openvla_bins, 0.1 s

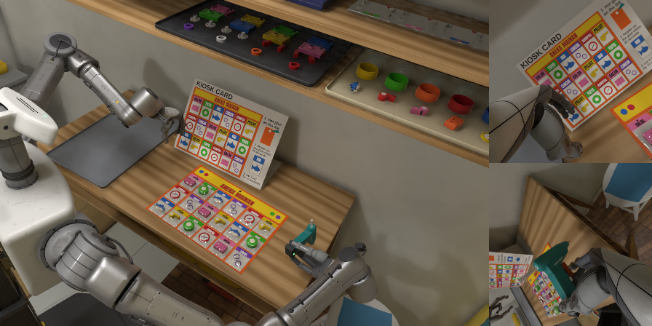R 152 249 1138, -81 -46 37, 13 47 87, 45, tips 14 22 137, 29 105 137, 9 62 127, -12 64 126. L -270 -103 1450, -9 73 68, -56 52 -64, 54, tips 13 -15 134, 26 -86 136, 7 -86 136, -11 -43 71. Base. Camera 1063, 9 -73 -68

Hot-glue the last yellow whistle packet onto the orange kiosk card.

128 128 128 128 128 128 75 128 128 128 128 128 128 128 128 128 128 128 128 128 128 128 128 128 128 134 128 128 128 128 128 128 128 128 128 128 128 128 128 128 128
